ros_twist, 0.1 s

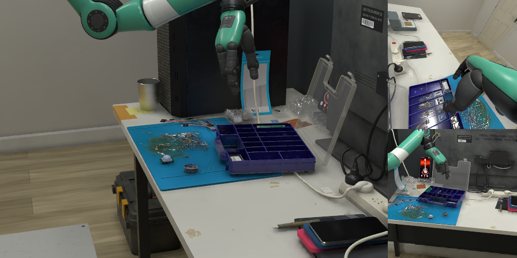R 594 -405 212, 25 -9 -96, -73 -67 -12, 52, tips 22 8 153, 21 106 155, 8 54 93. Camera 76 -1831 633, 25 91 -34, 96 -27 -1

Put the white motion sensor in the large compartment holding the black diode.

twist: {linear: {x: -0.112, y: 0.019, z: -0.078}, angular: {x: -0.08, y: -0.45, z: 0.58}}
gripper: {position: 0.036}
thumb: {thumb_x: 0.000, thumb_y: 0.026, thumb_z: 0.000}
index: {index_x: 0.001, index_y: -0.043, index_z: 0.000}
middle: {middle_x: 0.000, middle_y: 0.000, middle_z: 0.000}
